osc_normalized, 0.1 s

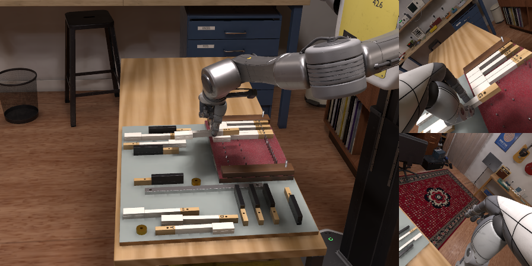R 595 -318 502, 0 0 -100, 100 0 0, 104, tips 9 -10 133, 25 112 135, 7 113 135, -11 113 131. L 523 -66 94, 2 -1 -100, 25 97 -1, 0, tips 17 -40 134, 18 -63 135, 7 -49 68, -11 -46 61. Camera 1038 1061 810, -33 -79 -51, -93 37 3

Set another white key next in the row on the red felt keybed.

[0.000, 0.000, 0.000, 0.000, 0.000, 0.000, -1.00, 0.000, 0.000, 0.000, 0.000, 0.000, 0.000, 0.000, 0.000, 0.000, 0.000, 0.000, 0.000, -0.160, 0.009, -0.001, 0.000, 0.000, 0.000, 1.00, 0.000, 0.000, 0.000, 0.000, 0.000, 0.000, 0.000, 0.000, 0.000, 0.000, 0.000, 0.000]
